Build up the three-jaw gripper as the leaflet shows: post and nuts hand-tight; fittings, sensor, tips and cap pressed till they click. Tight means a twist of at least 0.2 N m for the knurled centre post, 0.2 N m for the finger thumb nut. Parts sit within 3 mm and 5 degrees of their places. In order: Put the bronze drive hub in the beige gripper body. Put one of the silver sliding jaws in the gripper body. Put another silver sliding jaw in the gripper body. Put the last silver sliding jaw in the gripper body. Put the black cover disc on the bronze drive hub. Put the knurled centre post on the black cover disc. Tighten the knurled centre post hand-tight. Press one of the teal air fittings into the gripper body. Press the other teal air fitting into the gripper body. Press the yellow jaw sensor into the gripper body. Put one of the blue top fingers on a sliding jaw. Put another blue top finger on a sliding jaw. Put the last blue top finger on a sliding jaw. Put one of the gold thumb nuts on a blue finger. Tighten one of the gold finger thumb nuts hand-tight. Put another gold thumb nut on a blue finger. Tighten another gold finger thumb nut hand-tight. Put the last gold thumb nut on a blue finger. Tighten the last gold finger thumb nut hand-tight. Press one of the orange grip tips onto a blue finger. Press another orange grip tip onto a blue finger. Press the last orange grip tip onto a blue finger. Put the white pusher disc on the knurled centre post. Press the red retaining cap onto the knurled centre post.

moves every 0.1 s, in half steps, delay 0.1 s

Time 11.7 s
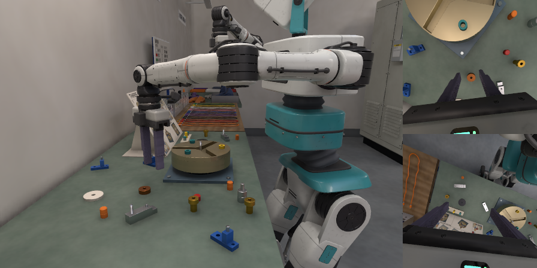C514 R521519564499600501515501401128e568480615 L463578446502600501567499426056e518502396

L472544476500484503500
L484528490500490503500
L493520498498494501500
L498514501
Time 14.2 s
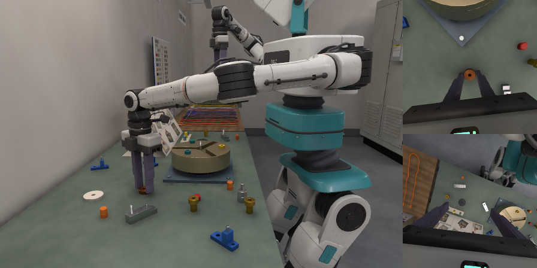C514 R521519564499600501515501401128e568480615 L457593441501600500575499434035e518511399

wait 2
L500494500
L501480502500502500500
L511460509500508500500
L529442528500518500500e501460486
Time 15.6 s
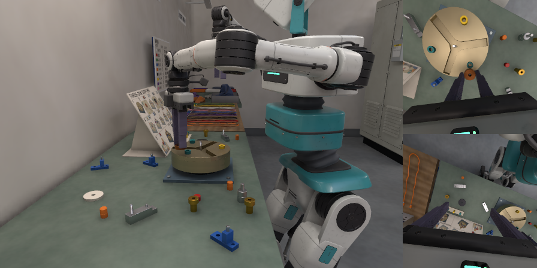C514 R521519564499600501515501401128e569480614 L489564471501600500536499407035e517493403

L560478562500530500500
L539494540500522497500
L519506523500514497500
L508514509
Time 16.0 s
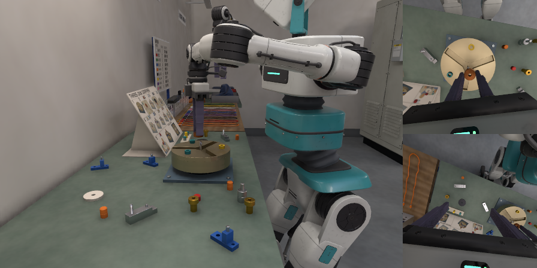C514 R521519564499600501515501401128e569480614 L500560482501600499518499402035e516492409

L503516503
L500512500
hold
hold
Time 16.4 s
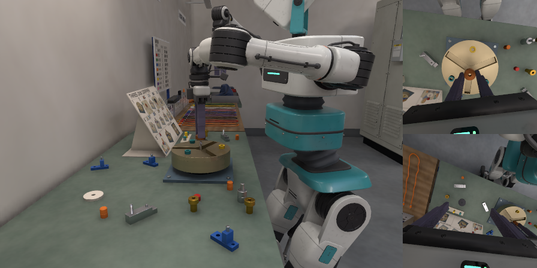C514 R521519564499600501515501401128e569480614 L501563483502600499516499401035e516493410

L500500500
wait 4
L500500500
L500502500
L500506500
L500508500
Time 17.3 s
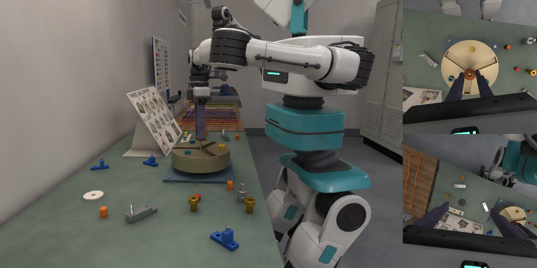C514 R521519564499600501515501401128e569480614 L501564483502600499516499401035e516494410

L500508500
L500510500
L500510500
L500510500
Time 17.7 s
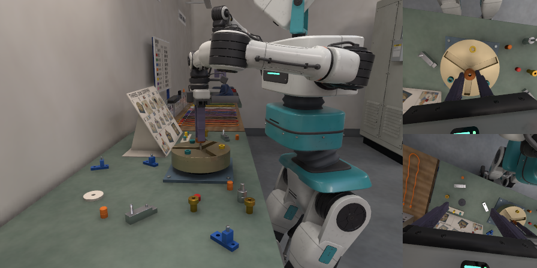C514 R521519564499600501515501401128e569480614 L501566483502600499516499401035e515495410

L500510500
L501510502
L500510500
L500510500
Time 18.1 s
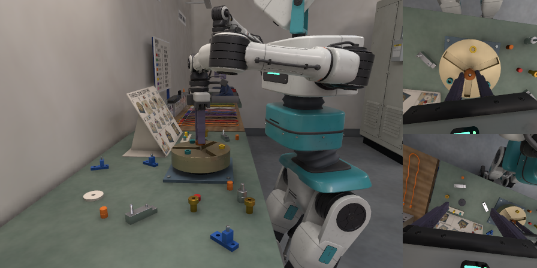C514 R521519564499600501515501401128e569480614 L501568483502600499516499401035e515496410

L500510500501500502500
L500510500
L500508500
L500508500
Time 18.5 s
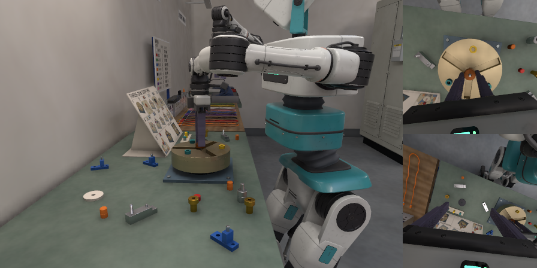C514 R521519564499600501515501401128e569480614 L501571483501600500516500401035e515497409

L500510500
L500512500
L500510500
L500510500
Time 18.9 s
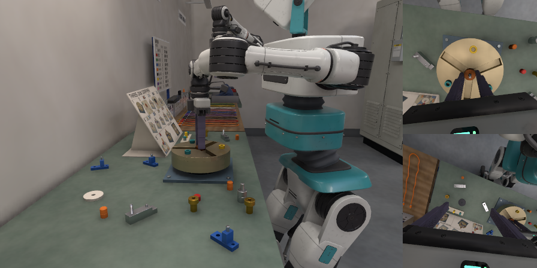C514 R521519564499600501515501401128e569480614 L501573483501600500516500401035e515498409

L500510500
L500508500
L500500500
hold
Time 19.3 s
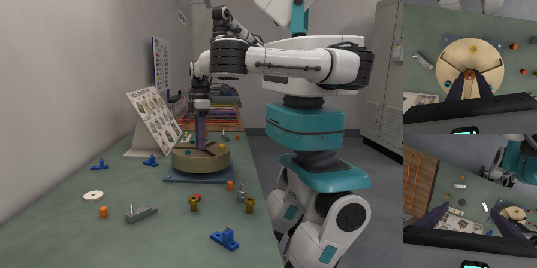C514 R521519564499600501515501401128e569480614 L501574483501600500516500401035e515499409

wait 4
L500500500500500500514
L500500500500500500509
hold
hold
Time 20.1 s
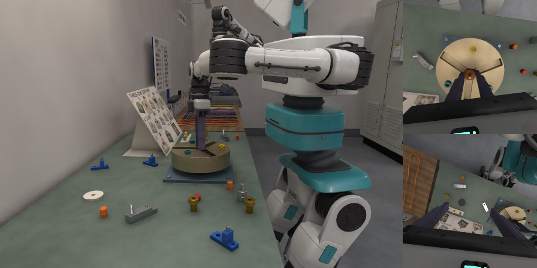C514 R521519564499600501515501401128e569480614 L501574483501600500516500401043e515499409

hold
L502488499
L500472497
L503446485500494500500
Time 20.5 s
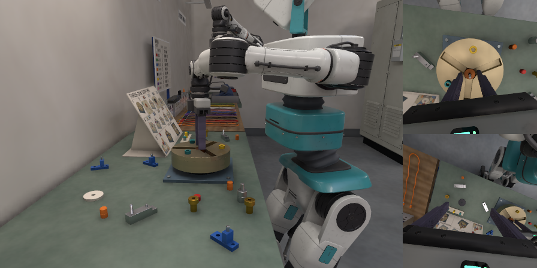C514 R521519564499600501515501401128e569480614 L501572483501600500516500401044e515498409

L507426468499488498500
L512420437500482500500
L519428411500478500500
L522442393499476498500
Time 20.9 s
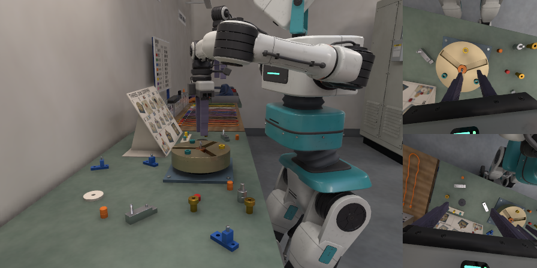C514 R521519564499600501515501401128e569480615 L503555470500600500528500404044e520489396

L524456383499474498500
L526470379500474497500
L526480376499474498500e572496400
L524486383499474498500e576498413
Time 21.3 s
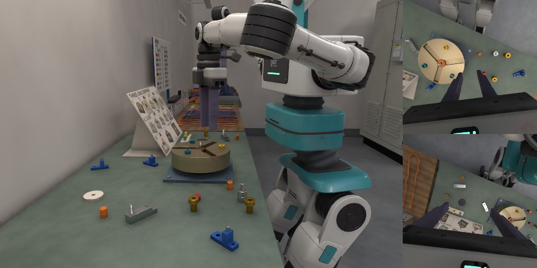C514 R521519564499600501515501401128e568480615 L508547444501600501546500411044e533487373

L522490395499476498500
L517496418497480497500
L512500443497486497500
L507502465499490498500
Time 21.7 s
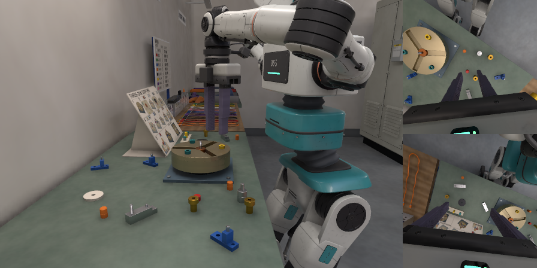C514 R521519564499600501515501401128e568480615 L512546428501600501558500419044e545489362

L505504478499492498500
L501506486499494498500
L501506492500496500500
hold
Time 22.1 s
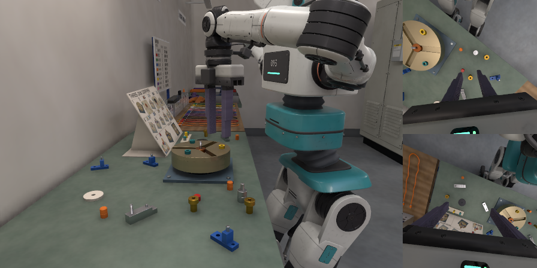C514 R521519564499600501515501401128e569480615 L512547423502600500562499422044e549490359

hold
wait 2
R500500500500502500500
R500502503500504500500
R498506507503510500500e507496499
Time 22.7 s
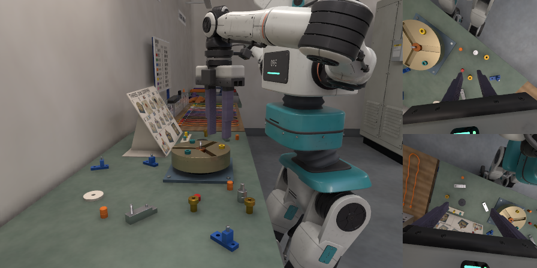C514 R521519564499600501514501401128e569480615 L512547423502600501563499422044e549490358

R499508511503516500500
R499510514504522502500e516496500
R500514518504526502500e521496500
R501516523504532502500e521498500
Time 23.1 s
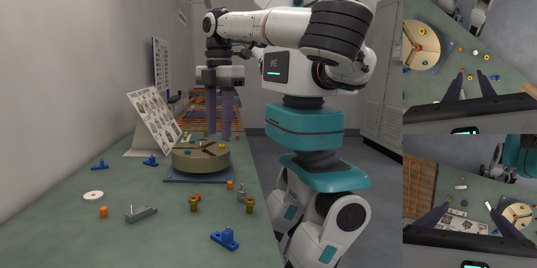C514 R520521567499600504500504400128e572480615 L512547423502600501563499422044e549490358

R501518526504536502500e524500501
R500522528505540503500e526500499
R503524531505542503500e528502500
R507526533504544502500e533506501
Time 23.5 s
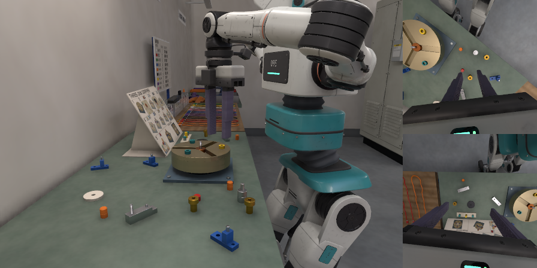C514 R520525573499600508472507404128e577480615 L512547423502600501563499422044e549490358

R509528532503548503500e535508502
R509532532503548503500e537512503
R510534531500548503500e534518503
R513536528500546503500e533520501
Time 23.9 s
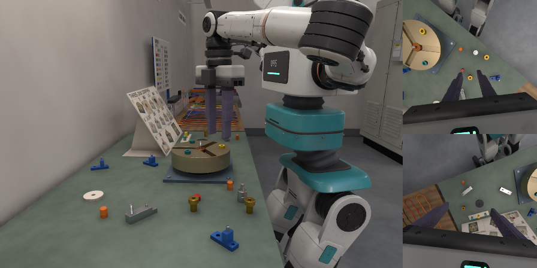C514 R522531580500600509444507418128e583482615 L512547423502600501563500422044e549490358

R513536525500544503500e533522501
R514536520497542503500e530526501
R513536515496540501500e528526502
R513534512496538501500e523522499
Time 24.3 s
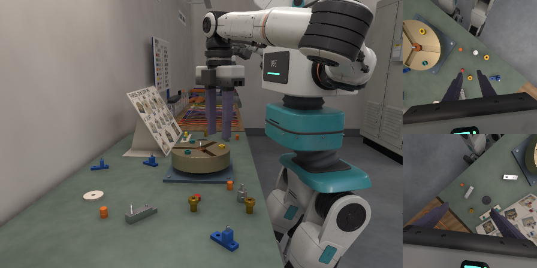C514 R525539585500600507419505441128e591487615 L512547423502600501563499422044e549491358

R512532508496532501500e521526500
R510530505496528501500e516526500
R507526502496524501500e513522500
R506522500497518500500e508520501
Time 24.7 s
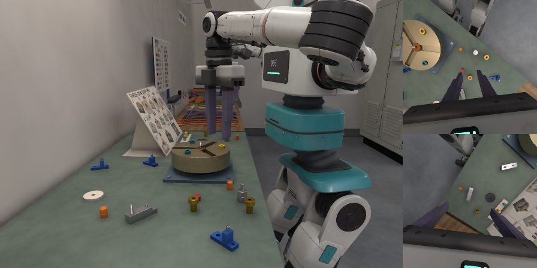C514 R528546588501600503407502464128e596493615 L512547423502600501563500422044e549490358

R504516499497512500500e507510499
R503510500497508500500e504508499
R502504499500504500500
hold
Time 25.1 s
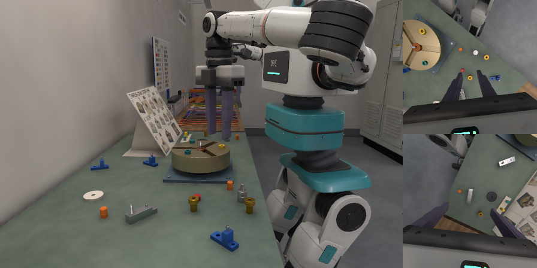C514 R529550588501600501403501475128e597496615 L512547423502600501563499422044e549491358

R500500500500500500500
hold
hold
R500512500500500500460
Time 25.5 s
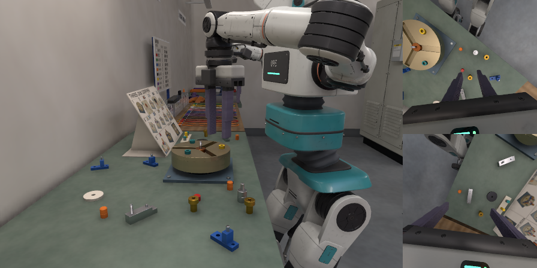C514 R529550588501600501403501475128e597496615 L512547423502600501563499422044e549490358

R500526500500500500460
R500548500500500500460
R500570500
R498590501500500500460
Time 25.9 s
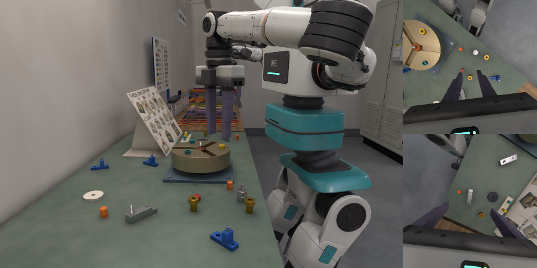C514 R529558588502600501403502475109e599495615 L512547423502600501563499422044e549490358

R498602501501500502460
R498596501501500502464e490498503
R500580500e490504506
R500558500
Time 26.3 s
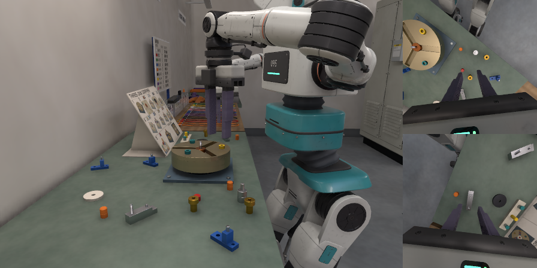C514 R529577588502600501403502475044e597494615 L512547423502600501563499422044e549490358

R500540500
R500526500
R500516500
R500510500
